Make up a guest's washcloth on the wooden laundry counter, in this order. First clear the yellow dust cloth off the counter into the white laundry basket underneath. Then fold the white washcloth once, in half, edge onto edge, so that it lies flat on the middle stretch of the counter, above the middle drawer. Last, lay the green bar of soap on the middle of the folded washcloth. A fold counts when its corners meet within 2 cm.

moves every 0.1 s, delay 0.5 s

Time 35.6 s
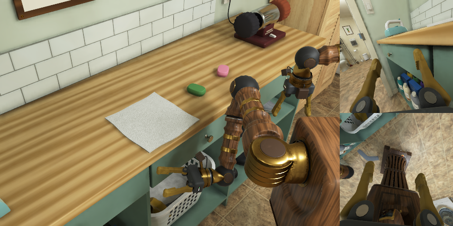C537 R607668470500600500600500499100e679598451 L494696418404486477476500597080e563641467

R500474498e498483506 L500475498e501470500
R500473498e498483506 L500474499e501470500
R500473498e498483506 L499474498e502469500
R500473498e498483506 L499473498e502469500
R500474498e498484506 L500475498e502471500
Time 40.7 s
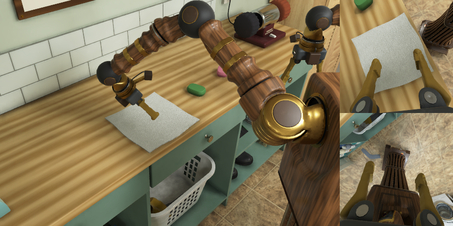C537 R607638470500600500600500499100e679566452 L482663469548582530555499417080e517574442

L496514502
L492529506
L488541509
L488543509e488545511
L492538506500499501500
L496530502
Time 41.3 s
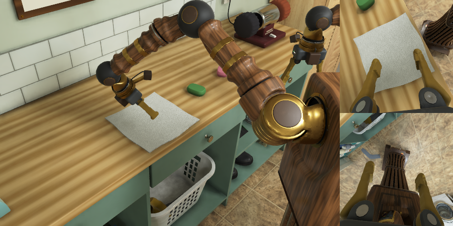C537 R607638470500600500600500499100e679566452 L482663470548582531555500417080e517574441

L499519499
hold
hold
L500505498
hold
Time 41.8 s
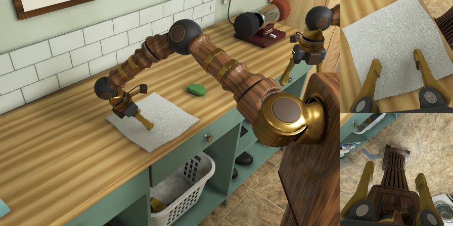C537 R607638470500600500600500499100e679566452 L478680474548582531555499417080e511586443

L501505498
L509505501
L518505503
L526505506
L530505507
L531505507
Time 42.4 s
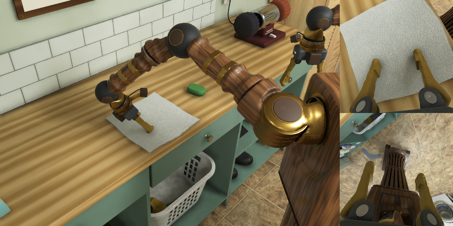C537 R607638470500600500600500499100e679566452 L478682474547582532556500417080e510589443

L531505507500499500500
L531505507e521501516
L531505507
L531505507
L530505507500499499500
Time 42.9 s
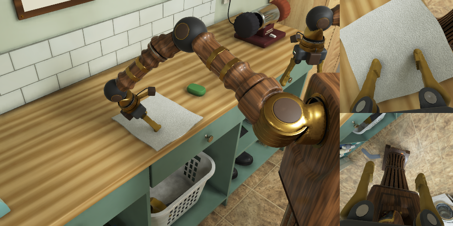C537 R607638470500600500600500499100e679567452 L485682476547583532556500417080e514586445

L523505504
hold
hold
hold
L503505499
